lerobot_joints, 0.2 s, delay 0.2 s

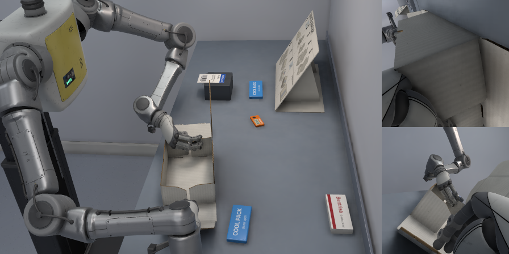R joints 21 44 -7 78 112 -98 -86, 524 -329 44, -8 49 -87, -14 86 50, 18, tips 14 24 134, 25 55 135, 7 61 135, -11 59 131. L joints 58 37 -117 115 -41 -73 40, 509 27 60, 92 14 -36, -13 99 4, 0, tips 17 -43 134, 24 -57 135, 7 -56 136, -11 -43 127. Torso joints 832. Base. Camera 771 -1215 988, -18 81 -56, 98 17 -8
{"right_j1.pos": 21.0, "right_j2.pos": 43.7, "right_j3.pos": -7.4, "right_j4.pos": 78.3, "right_j5.pos": 112.2, "right_j6.pos": -98.1, "right_j7.pos": -86.3, "right_grip.pos": 17, "right_thumb_x.pos": 14.2, "right_thumb_y.pos": 24.0, "right_thumb_z.pos": 134.1, "right_index_x.pos": 25.1, "right_index_y.pos": 55.2, "right_index_z.pos": 135.3, "right_middle_x.pos": 6.5, "right_middle_y.pos": 61.0, "right_middle_z.pos": 135.2, "right_ring_x.pos": -11.0, "right_ring_y.pos": 59.0, "right_ring_z.pos": 131.4, "left_j1.pos": 57.5, "left_j2.pos": 36.8, "left_j3.pos": -116.6, "left_j4.pos": 114.5, "left_j5.pos": -40.7, "left_j6.pos": -73.5, "left_j7.pos": 40.5, "left_grip.pos": 0, "left_thumb_x.pos": 17.3, "left_thumb_y.pos": -43.0, "left_thumb_z.pos": 133.7, "left_index_x.pos": 23.8, "left_index_y.pos": -57.2, "left_index_z.pos": 135.3, "left_middle_x.pos": 6.6, "left_middle_y.pos": -56.1, "left_middle_z.pos": 135.5, "left_ring_x.pos": -10.8, "left_ring_y.pos": -43.3, "left_ring_z.pos": 126.7, "t1.pos": 831.7, "forward.pos": 0.0, "left.pos": 0.0, "turn_left.pos": 0.0}

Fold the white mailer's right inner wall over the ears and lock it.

{"right_j1.pos": 20.1, "right_j2.pos": 47.6, "right_j3.pos": -9.1, "right_j4.pos": 94.1, "right_j5.pos": 106.9, "right_j6.pos": -93.0, "right_j7.pos": -74.4, "right_grip.pos": 8, "right_thumb_x.pos": 15.2, "right_thumb_y.pos": 33.4, "right_thumb_z.pos": 133.2, "right_index_x.pos": 24.1, "right_index_y.pos": 52.7, "right_index_z.pos": 134.4, "right_middle_x.pos": 6.5, "right_middle_y.pos": 57.7, "right_middle_z.pos": 134.3, "right_ring_x.pos": -11.0, "right_ring_y.pos": 53.0, "right_ring_z.pos": 131.5, "left_j1.pos": 56.7, "left_j2.pos": 36.1, "left_j3.pos": -117.3, "left_j4.pos": 112.6, "left_j5.pos": -42.7, "left_j6.pos": -74.1, "left_j7.pos": 40.6, "left_grip.pos": 0, "left_thumb_x.pos": 19.4, "left_thumb_y.pos": -64.2, "left_thumb_z.pos": 124.6, "left_index_x.pos": 22.4, "left_index_y.pos": -43.6, "left_index_z.pos": 129.5, "left_middle_x.pos": 5.7, "left_middle_y.pos": -48.4, "left_middle_z.pos": 131.6, "left_ring_x.pos": -11.0, "left_ring_y.pos": -48.7, "left_ring_z.pos": 129.9, "t1.pos": 831.0, "forward.pos": 0.0, "left.pos": -0.1, "turn_left.pos": 0.0}
